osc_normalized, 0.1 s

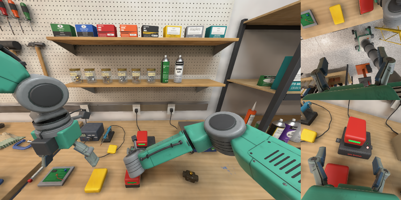R 583 68 128, 81 3 -59, 3 -100 0, 112. L 336 229 352, 0 0 -100, 0 -100 0, 116. Base. Head 0 22. Camera 137 2 633, 93 0 -38, 0 -100 0

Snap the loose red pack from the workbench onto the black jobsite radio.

[-0.127, 0.019, -0.014, 0.000, 0.000, 0.000, -0.99, 0.000, 0.000, 0.000, 0.000, 0.000, 0.000, -1.00, 0.000, 0.000, 0.000, 0.000, 0.000]
